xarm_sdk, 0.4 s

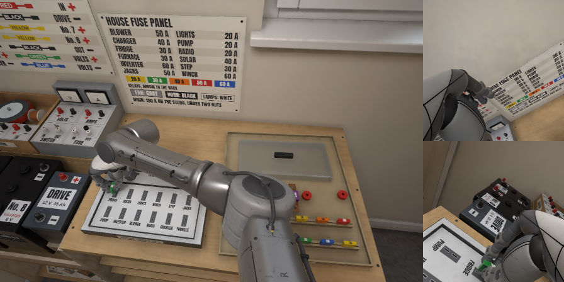R 629 136 68, -7 9 -99, 3 100 9, 2, tips 17 40 134, 26 58 136, 7 58 135, -11 47 60. L 688 71 619, 0 0 -100, -100 0 0, 104, tips 9 10 133, 25 -112 135, 7 -113 135, -11 -113 131. Base. Camera 257 -187 711, 65 4 -76, 2 -100 -3
right.set_servo_cartesian([628.9, 135.6, 67.9, 175.1, -3.9, 178.5])
right.set_gripper_position(14)
right.move_thumb(16.9, 40.2, 133.8)
right.move_index(26.1, 57.8, 136.3)
right.move_middle(6.7, 58.5, 135.2)
right.move_ring(-10.7, 46.8, 60.2)
left.set_servo_cartesian([688.4, 70.9, 618.9, 179.9, 0.0, -90.0])
left.set_gripper_position(850)
left.move_thumb(8.8, 9.9, 133.1)
left.move_index(24.9, -112.5, 134.8)
left.move_middle(6.5, -112.6, 135.3)
left.move_ring(-11.3, -113.2, 131.3)
base.move(0.0, 0.0, 0.0)

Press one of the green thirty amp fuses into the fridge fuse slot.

right.set_servo_cartesian([628.7, 137.8, 68.5, 175.4, -2.6, 175.4])
right.set_gripper_position(1)
right.move_thumb(10.4, 57.6, 126.9)
right.move_index(24.1, 48.2, 132.3)
right.move_middle(5.9, 51.0, 131.7)
right.move_ring(-10.7, 46.9, 60.2)
left.set_servo_cartesian([688.3, 71.0, 618.9, 179.9, 0.1, -90.0])
base.move(0.0, 0.2, 0.0)
